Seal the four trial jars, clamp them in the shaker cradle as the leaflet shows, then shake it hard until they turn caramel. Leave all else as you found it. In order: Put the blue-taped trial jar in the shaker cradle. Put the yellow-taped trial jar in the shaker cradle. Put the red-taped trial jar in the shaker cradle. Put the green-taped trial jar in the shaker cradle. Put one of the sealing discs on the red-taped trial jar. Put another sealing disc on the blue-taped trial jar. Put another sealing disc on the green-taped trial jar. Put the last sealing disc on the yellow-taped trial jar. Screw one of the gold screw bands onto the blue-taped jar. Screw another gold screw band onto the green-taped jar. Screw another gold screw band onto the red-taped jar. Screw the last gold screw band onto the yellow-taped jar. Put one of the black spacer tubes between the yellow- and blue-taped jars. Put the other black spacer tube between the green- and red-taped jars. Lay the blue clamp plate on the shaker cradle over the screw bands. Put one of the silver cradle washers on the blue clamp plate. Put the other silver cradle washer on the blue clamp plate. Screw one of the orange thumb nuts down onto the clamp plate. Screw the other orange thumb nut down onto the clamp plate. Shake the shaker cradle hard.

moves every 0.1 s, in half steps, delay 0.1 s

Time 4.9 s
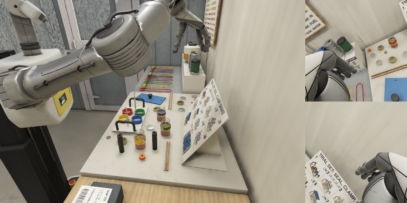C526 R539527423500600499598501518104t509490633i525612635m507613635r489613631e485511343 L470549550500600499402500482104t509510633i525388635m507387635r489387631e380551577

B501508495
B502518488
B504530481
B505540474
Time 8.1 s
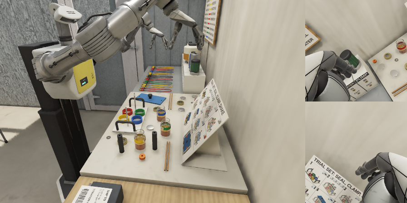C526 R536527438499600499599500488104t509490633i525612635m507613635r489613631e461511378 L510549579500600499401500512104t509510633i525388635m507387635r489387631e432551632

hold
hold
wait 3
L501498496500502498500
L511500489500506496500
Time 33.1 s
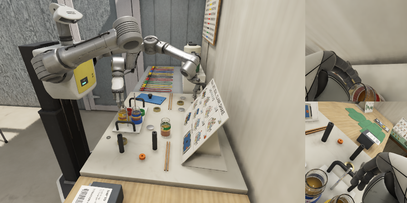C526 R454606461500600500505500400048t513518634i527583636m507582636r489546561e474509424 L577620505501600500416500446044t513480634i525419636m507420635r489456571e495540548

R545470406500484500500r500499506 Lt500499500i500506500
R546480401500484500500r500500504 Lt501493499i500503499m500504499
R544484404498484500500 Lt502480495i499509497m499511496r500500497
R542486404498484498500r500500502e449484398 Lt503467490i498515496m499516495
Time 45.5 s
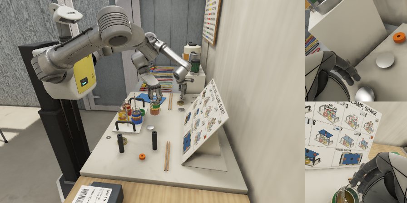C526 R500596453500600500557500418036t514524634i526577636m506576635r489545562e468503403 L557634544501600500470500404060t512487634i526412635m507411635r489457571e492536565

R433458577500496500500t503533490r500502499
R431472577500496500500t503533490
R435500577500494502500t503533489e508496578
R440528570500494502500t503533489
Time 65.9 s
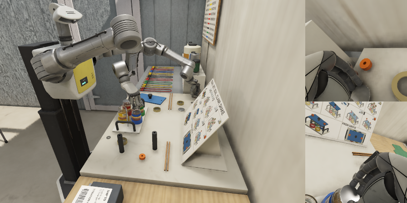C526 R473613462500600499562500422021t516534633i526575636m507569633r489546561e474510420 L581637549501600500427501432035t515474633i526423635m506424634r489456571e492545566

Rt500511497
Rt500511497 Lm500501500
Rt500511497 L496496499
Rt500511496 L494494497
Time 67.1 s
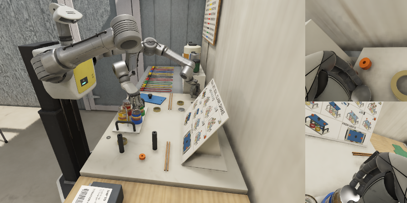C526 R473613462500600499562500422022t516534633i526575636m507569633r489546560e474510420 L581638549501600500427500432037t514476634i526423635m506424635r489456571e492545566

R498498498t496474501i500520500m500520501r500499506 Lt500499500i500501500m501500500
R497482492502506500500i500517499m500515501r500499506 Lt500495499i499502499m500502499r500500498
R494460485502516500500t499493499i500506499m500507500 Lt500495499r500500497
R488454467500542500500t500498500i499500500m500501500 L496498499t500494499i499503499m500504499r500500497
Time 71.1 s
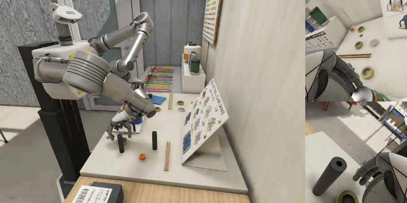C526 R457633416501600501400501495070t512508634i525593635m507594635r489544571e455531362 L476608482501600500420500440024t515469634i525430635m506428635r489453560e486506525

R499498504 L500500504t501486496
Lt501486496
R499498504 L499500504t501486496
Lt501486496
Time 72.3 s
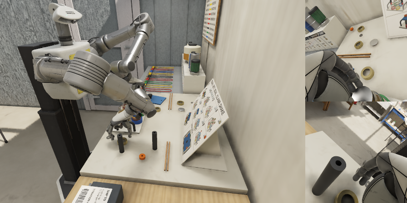C526 R458633417501600501400501495070t512508634i525593635m507594635r489544571e455531362 L477609482500600500420500440024t515469634i525430635m506428635r489453560e486507526

L496516502t501486496
Lt501486496
Lt501486496
Lt501486496
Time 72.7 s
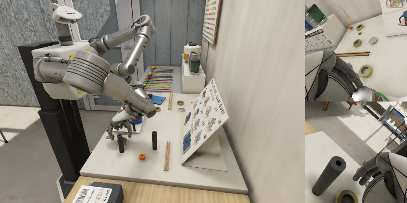C526 R458633417501600501400501495070t512508634i525593635m507594635r489544571e455531362 L477612482501600500420500440024t515469633i525430635m506428635r489453560e487509525

Lt501487497i500505499m500507498r500500501
L498500502t500495499i500499500m500501499r500502504
L498498502t498506500i500492501m501493500r500501505
Lt498512501i500488501m500490500r500503508
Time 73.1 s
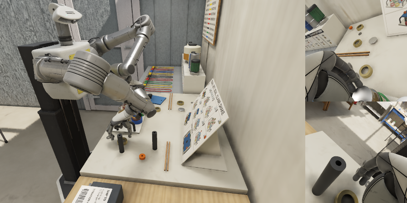C526 R457633417501600501400501495070t512508634i525593635m507594635r489544571e455531362 L477612483501600500420500440024t515469634i525429635m506428635r489454561e487509525

L500490502t498514501i500488501m500490500r500502507
L507466505t499509500i500494500m500495500r500501506
L523454509t500503500r500500503
L556468515500502500500
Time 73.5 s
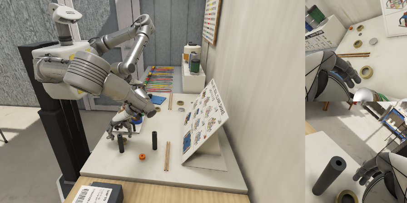C526 R458633417501600501400501495070t512508634i525593635m507594635r489544571e455531362 L478610483501600500420500440048t513481634i525417636m507417635r489457570e486507526

L587494519
L604518523500502500500
L606534527500502498500
L602544525500504498500
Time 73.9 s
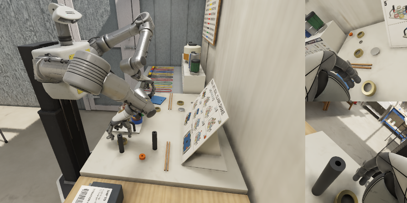C526 R457632417501600501400501495070t512508634i525593635m507594635r489544571e455531362 L494607486500600500419500441049t513482634i525417635m507417635r489457571e487506538

L600546526500504498500
L598546524e513538521
L596548524500502498500
L598550522500504498500
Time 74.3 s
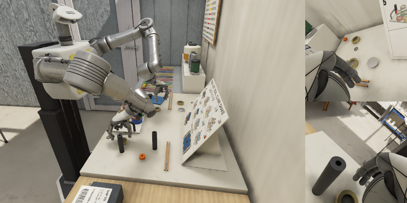C526 R458633417501600501400501495070t512508634i525593635m507594635r489544571e455531362 L515617491499600500418500443049t513482634i525417635m507417635r489457571e490514545

L600554524
L602556525498502496500
L594550526498502496500
L575538521
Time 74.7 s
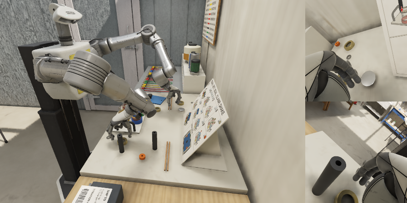C526 R458633417501600501400501495070t512508634i525593635m507594635r489544571e455531362 L536628495499600501417500445049t513482634i525417635m507417635r489457571e493524547

L552526514500502496500
L525512507
hold
hold
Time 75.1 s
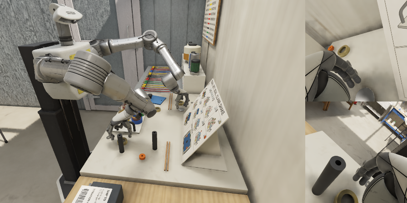C526 R458633417501600501400501495070t512508634i525593635m507594635r489544571e455531362 L548634499500600501416500446049t513482634i525417635m507417635r489457571e494531547

hold
hold
L496510499t501496500i500503500m500503500
L492518499t500498500i500501500m500501500
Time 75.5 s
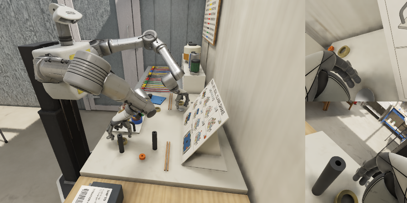C526 R457632417501600501400501495070t512508634i525593635m507594635r489544571e455531362 L548634499501600500416501446049t513482634i525417635m507417635r489457571e494531547

L494518501t501487498i500506499m500505499r500500499
L496510500t500499500i500501500m500501500r500500501
Lt500497500i500502500m500502500r499500500
Lt501487497i500507499m500507498r500500498
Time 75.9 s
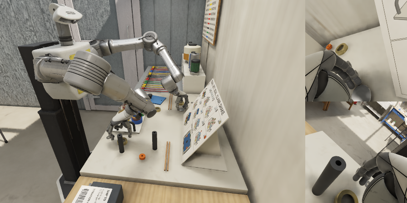C526 R458633417501600501400501495070t512508634i525593635m507594635r489544571e455531362 L547638498501600500416501446036t515473633i525421635m507421635r489457571e494534546

Lt500501500i500501500m500501500r500500499
Lr501500500
Lt498509502
Lt500502501i500501500m500501501r500500501
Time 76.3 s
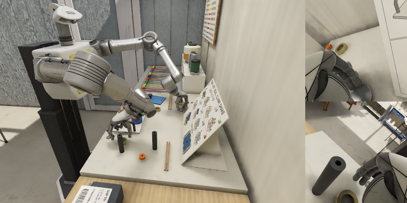C526 R458632417501600501400501495070t512508634i525593635m507594635r489544571e455531362 L547638498501600500416501446034t515473633i525423635m507422635r489457570e494534546

L498500502t501496500i500504500m500504500
L498502500t501493500
Lt501494500i500504500m500505500
Lt500496499i500501500m500501500
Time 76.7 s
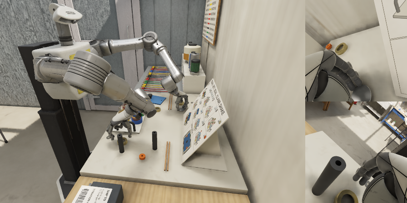C526 R458632417501600501400501495070t512508634i525593635m507594635r489544571e455531362 L547638498501600500416501446034t514474634i525424635m507424635r489457571e494534546

Lt500493498i500503499m500503499r500500498
Lt501491498i500504499m500505499r500500497
Lt501491498i500505499r500500497
L496500502t500492499m500506499r500500497
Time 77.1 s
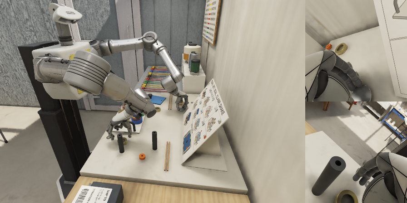C526 R457633417501600501400501495070t512508634i525593635m507594635r489544571e455531362 L547638498501600500416501446027t515469633i525427635m507425635r489457570e494534546

L496498502t500491498i499504499m500506498r500500497
L496494500t501490498m500507498r500500497
L498488500t501489497i499505499r500499497
L496480500t501488496m500507497
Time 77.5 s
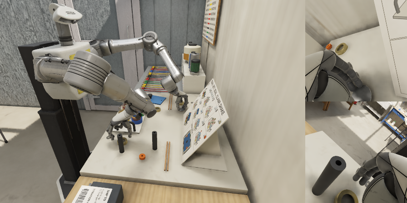C526 R458633417501600501400501495070t512508634i525593635m507594635r489544571e455531362 L547637498501600500416501446026t515469634i525428635m507426636r489457566e494533546

L492464499t501486496i499506499m500508497r500499498
L481450496t501485496r500499498
L454440486t501484496i499507499m499509497r500499498
L424442475t501484495i499507498r500499498
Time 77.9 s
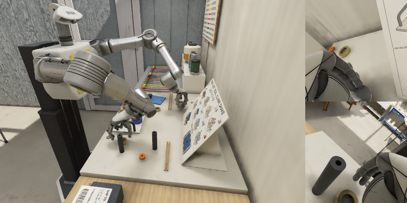C526 R458633417501600501400501495070t512508634i525593635m507594635r489544571e455531362 L546631497501600500416501446026t515469634i525428635m507426636r489455563e494529547

L409448469500498502500t501484495r500499498
L405456466t501484495m500509497e491460475
L405462464500498502500t501484495e490460471
L405462466500498502500t501484495
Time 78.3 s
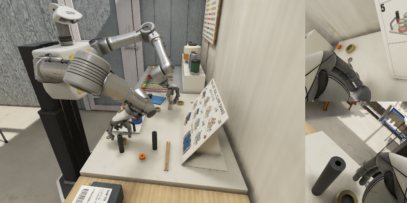C526 R457632417501600501400501495070t512508634i525593635m507594635r489544571e455531362 L529620491501600500416501445026t515469634i525428635m506426635r489454561e491518545

L403464466t501484495
L399466464500498502500t501485495
L399464464500496502500t501485495
L401464464t501485496
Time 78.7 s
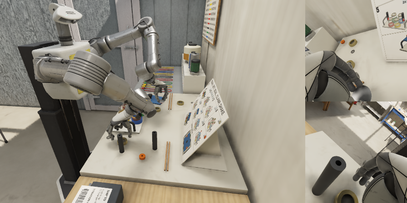C526 R458633417501600501400501495070t512508634i525593635m507594635r489544571e455531362 L509613484501600499417501444025t516468634i525428635m506426635r489454560e489511539

L401466464t501485496
L401470464502498502500t501485496
L399474464t501485495
L397476465500498502500t501485495
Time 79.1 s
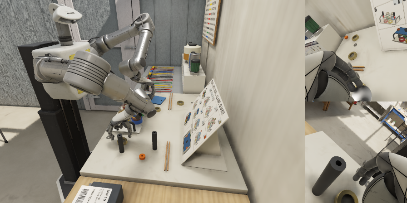C526 R457633417501600501400501495070t512508634i525593635m507594635r489544571e455531362 L489606476501600500418501443025t515468634i525428635m506426635r489454560e486506528

L397480465500498502500t501485495e477488428
L397484467500496502500t501485496
L395498467t501485496
L402512470t501485496
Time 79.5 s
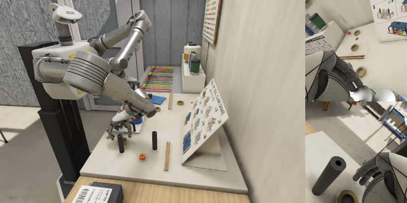C526 R457633417501600501400501495070t512508634i525593635m507594635r489544571e455531362 L468601469501600500419501441025t516468634i525428635m506426635r489454560e481503513

L429528479t501485496
L458534489t501485496
L482526498t501485496
Lt501485495
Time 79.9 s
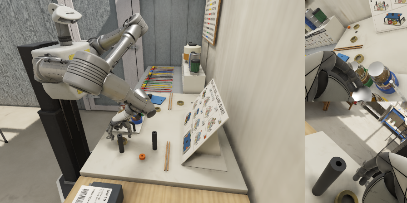C526 R457633416501600501400501495070t512508634i525593635m507594635r489544571e455531362 L453606463501600500420501441025t515468634i525428635m506426635r489454560e477508499

L498500502t501485495
Lt501485495
Lt501485496
L499502504t501485496
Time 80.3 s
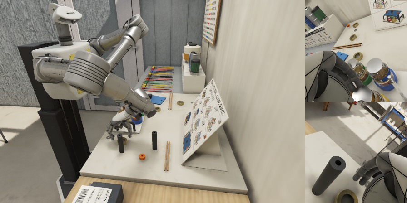C526 R458632417501600501400501495070t512508634i525593635m507594635r489544571e455531362 L453608464500600500420501441025t516468634i525428635m506426635r489454560e477509498

L501508506t501485496
L500520504t501485496
L498526502t501485495
L496520502t501485495
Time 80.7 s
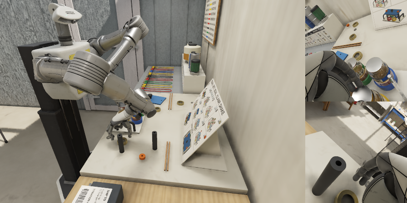C526 R458632417501600501400501495070t512508634i525593635m507594635r489544571e455531362 L453610464500600500420500441025t515468634i525428635m506426635r489454560e478511498

Lt501485495
L498500502t501485496
Lt501485496
Lt502481494i499508498m500510496
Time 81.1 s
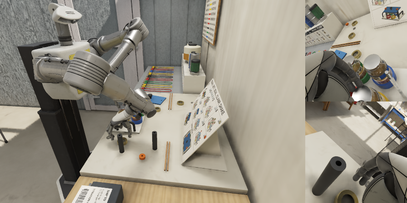C526 R457633417501600501400501495070t512508634i525593635m507594635r489544571e455531362 L453612464501600500420501441025t516468634i525428635m506426635r489454560e478512496

Re507486511 Lt503470489i498514496m500515494
Re513474523 Lt503469488
R498498502i500498500m500499500e513474523 Lt503470488
R500508504t501504500i500494500m500495500e510500513 Lt501480493i499507498m500509496r500500502
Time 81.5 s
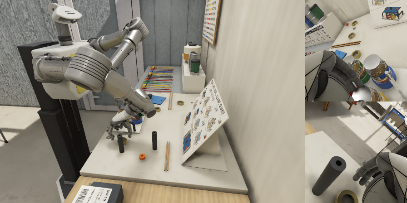C526 R458633417501600501400501495070t512508634i525593635m507594635r489544571e456528364 L453612464501600500420501441024t516468634i526428635m507427635r489454560e478512496

R503520508e511522509 L498498500t498503499i500492500m500493499r500501506
R503528506t501504500i500495500m500495500 Lt496522501i501480501m500482500r500500508
R500524504t501504500i500495500m500495500 L498496502500498500500t496527500i500478500m500480500r500503508
R499516504t501504500i500495500m500495500 L503478506t496523500m500485500r500501505
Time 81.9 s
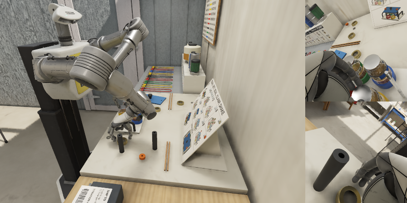C526 R458636417501600500400501495062t512511634i525588635m507590635r489544571e458530366 L453612464500600500419500441027t516467633i526425635m507423635r489455564e478512497

R499510504t501504500i500495500m500495500 L509456509500496500500t499509500i499495500m500495500r500502503
Rt501504500i500495500m500495500 L533452524500486500500
Rt501504500i500495500m500495500 L560462541500474500500t500499500i500501500
Rt501504500i500496500m500495500 L579480551500468500500
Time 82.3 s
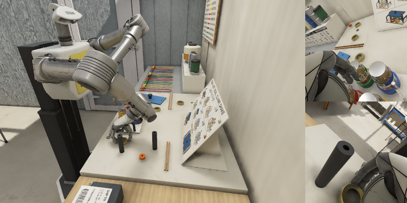C526 R458639418501600501400501495050t513516634i525582635m507583635r489544571e459532367 L456605466501600500423501437071t511493634i525406636m507406635r489457571e479507502

Rt500499500i500501500m500495500 L585496554500464500500e528498579
Rt500506500i500498500m500498500 L587508554500462498500
Rt502523496i499489498m500491497r500500498 L588512556500464498500
R496500500t504540489i498481496m500484494r500500497 L590514557500464498500
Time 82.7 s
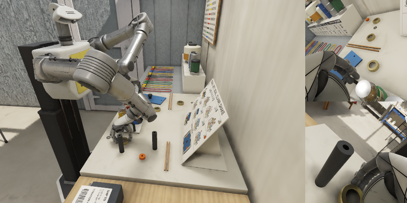C526 R459639418501600501400501495048t513515634i525581635m507579636r489544571e459532367 L472603475500600500438500422069t512492634i526407635m507406635r489457571e485506519

R496496502t505544485i498478494m499480492r500500497 L588518559500464498500
R498472502498498500500t505544485i498476494m499478492r500500497 L586520560500464498500
R500442504498492500500t505544485i497475493r500500497 L586522558500464498500
R502410514500472500500t504543485r500500497 L588526556502464500500
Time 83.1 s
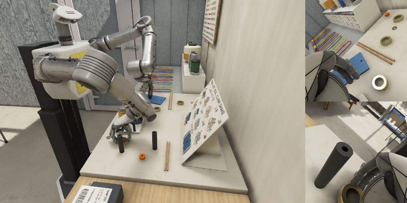C526 R458637418501600500400501495043t513520634i526580635m506579635r489544568e459530367 L493608488500600500464500407069t512492634i526407635m507406635r489457571e489511534

R501394524500450502500t505544485i497476493r500501497 L587530554500466498500
R506400530498428500500t505544484r500501497 L587530554500478498500
R510418533498412500500t504544484r500501497e527436573 L586530556500490498500
R510434535498404500500t504544484r500501497e528442581 L587530554
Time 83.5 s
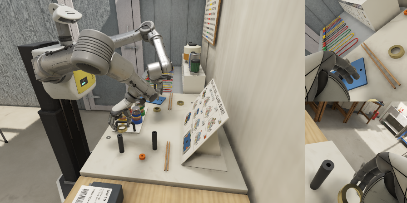C526 R459618421501600501407501463043t513519634i526579635m506579635r489545564e459517372 L512614499500600500486500401069t512492634i526407635m507406635r489457571e491518543

R510446535498402500500t504544485e524450578 L585528550
R508456535498402500500t504544485r500501498e519456570 L585528550
R506462533498404500500t504544484r500501499e512458565 L585532552
R508468533498404500500t504544484e505460556 L583534550
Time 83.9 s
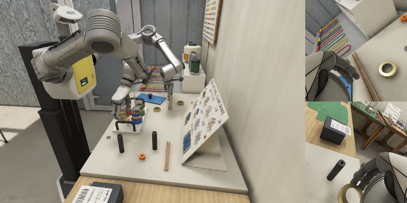C526 R462606428500600501453501412043t513519634i526579635m506579635r489546561e463506387 L530620511499600501488500401069t512492634i526407635m507406635r489457571e493525548

R510472533498404500500t504544484 L579538549
R510476531498404500500t504544484 L561538537
R510478531500404498500t504544484 L541538523
R508480531502404498500t504544485e480466502 L519524510
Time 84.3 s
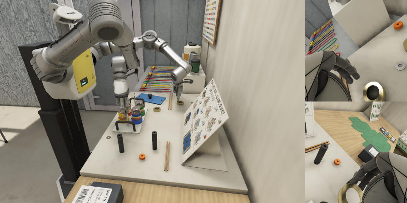C526 R465601435499600500521500402043t513519634i526579635m506579635r489546560e463498396 L546629521499600500488500401069t512492634i526407635m507406635r489457571e494533550

R508482529502406500500t504544485e474468487
R508484529500406500500t504544484e470474471 L498498496
R506486530500404498500t504544484e466482456 L498498496500500498500
R508488531502404500500t504544484e458486439
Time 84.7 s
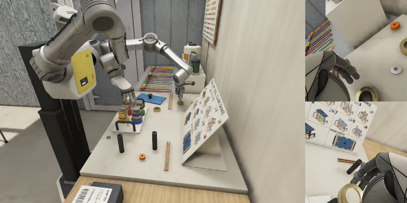C526 R467597441499600500579501438043t513519634i526579635m506579635r489546560e458491395 L549632522500600500487500401069t512492634i526407635m507406635r489457571e494536549

R508488531502404500500t504544484e450490426
R508488531502404500500t504544484e448498420
R508492531502404500500t504544484e448502422
R510496531504404501500t504544484e451504434
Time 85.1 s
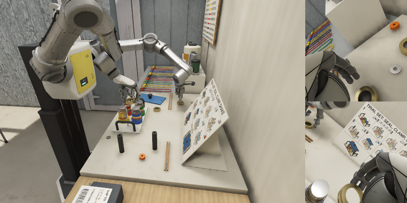C526 R469595448499600498600501503043t513519634i526579635m506579635r489546560e449488383 L549632522501600500487500401069t512492634i526407635m507406635r489457571e494536549

R510502531504406501500t504544484e463496460
R508506531504410501500t504544484e481476506
R508512531504414501500t504544484e500436583
R512522533504414500500t504544484e522416662
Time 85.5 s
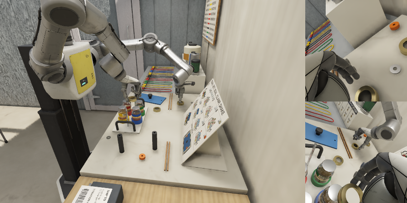C526 R471596455500600498575502566043t513519634i526579635m506579635r489546560e442485377 L549632522501600501487501401069t512492634i526407635m507406635r489457571e494536549

R516536530504414500500t504544485e545448682
R511550523502430502500t504544485e558504626
R503558510500456504500t504544484e559542553
R500546500502480502500t504544484e544542511
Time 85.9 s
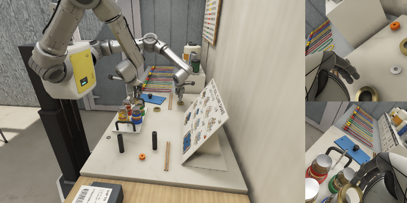C526 R473602461501600499530500596043t513519634i526579635m506579635r489546560e449475406 L549632522501600500487500401069t512492634i526407635m507406635r489457571e494536549

Rt504544484e522524501
R496502500t503540487i497477494m500480493
R496498502t502532491i497482495m500484495
Rt501531491
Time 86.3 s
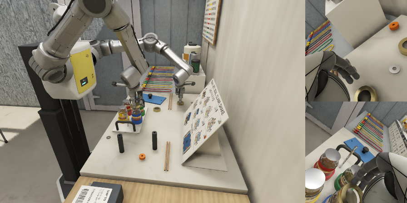C526 R474609461500600500516500599043t513519634i526579635m506579635r489546560e454480407 L549632522501600500487501401069t512492634i526407635m507406635r489457571e494536549

Rt502532491
Rt502532491i498482496m500485495
R500500498t502533491 L498498498
Rt502533491 L498498498
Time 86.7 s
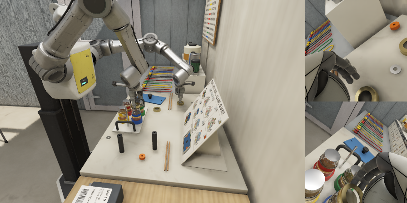C526 R474609462500600500516500599044t513519634i526579635m506578635r489546560e455481407 L549632522501600500487500401069t512492634i526407635m507406635r489457571e494536549

Rt501532492
Rt501532492
Rt501532492
R498500500496500499500t502533491
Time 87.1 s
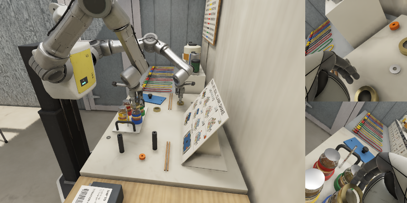C526 R474609462500600500516500599044t513518634i526579635m507578635r489546560e455481407 L550632522501600500487500401069t512492634i526407635m507406635r489457571e494536549

R501504510482500500500t502533491
R502508518470500502500t502533492
R501510520470500502500t502535491i497481496m500484495
R500510512480500502500t503539488i497479495m500482494
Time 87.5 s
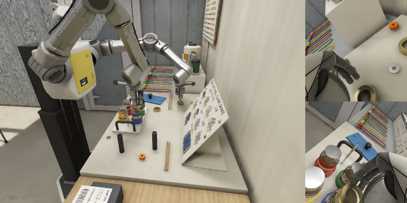C526 R474611462499599489516511598044t513518634i526579635m507578635r489546560e454477421 L550632522501600501487501401069t512492634i526407635m507406635r489457571e494536549

R498508496t502537489i497480495m500483494
R498506486502500500500t502533492i498483496m499485496
R496504484514500496500t502533492
R497504488522500495500t502533492
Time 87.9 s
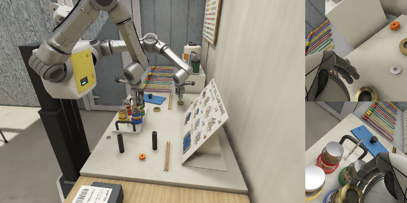C526 R474612463498598481516519597044t513518634i526579636m507578635r489546560e454477432 L550632522501600500487500401069t512492634i526407635m507406635r489457571e494536549

R497506492526500495500t502533492m500485495
R497508494526500495500t502535490i498481495m500484494
Rt502537489i498480495m500483494
R498500498506500499500t503541487i497478494m500481493
